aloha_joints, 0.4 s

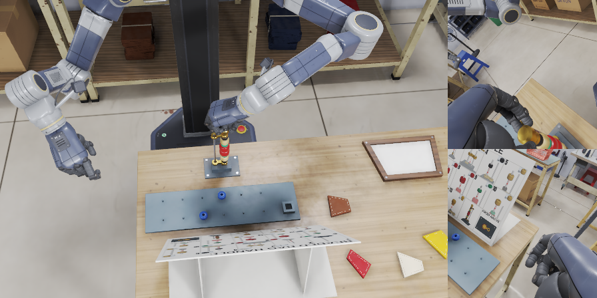R joints 47 48 -31 90 58 -97 -2, 528 -270 204, -9 33 -94, 97 26 0, 28, tips 16 17 107, 16 76 108, 6 44 74, -10 40 66, -22 39 59. L joints 36 85 -84 87 115 -75 -58, 441 54 196, 0 0 -100, 27 96 0, 17, tips 15 -31 124, 25 -63 125, 6 -63 125, -10 -42 56, -22 -42 51. Torso joints 560. Base. Camera 1102 -10 1101, -55 5 -83, 9 100 0
[0.628, 1.479, -1.460, 1.520, 2.007, -1.313, -1.004, 0.18, 0.015, -0.031, 0.124, 0.025, -0.063, 0.125, 0.006, -0.063, 0.125, -0.010, -0.042, 0.056, -0.022, -0.042, 0.051, 0.818, 0.846, -0.540, 1.566, 1.012, -1.686, -0.029, 0.29, 0.016, 0.017, 0.107, 0.016, 0.076, 0.108, 0.006, 0.044, 0.074, -0.010, 0.040, 0.066, -0.022, 0.039, 0.059, 0.560, 0.000, 0.000, 0.000]

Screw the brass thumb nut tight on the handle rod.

[0.300, 1.496, -1.451, 1.130, 2.076, -1.837, -1.794, 0.02, 0.016, -0.052, 0.117, 0.022, -0.052, 0.122, 0.006, -0.054, 0.122, -0.010, -0.043, 0.056, -0.021, -0.042, 0.051, 0.819, 0.841, -0.541, 1.567, 1.010, -1.683, -0.032, 0.29, 0.016, 0.017, 0.107, 0.016, 0.077, 0.107, 0.006, 0.044, 0.074, -0.010, 0.040, 0.066, -0.022, 0.039, 0.059, 0.562, 0.000, 0.000, 0.000]
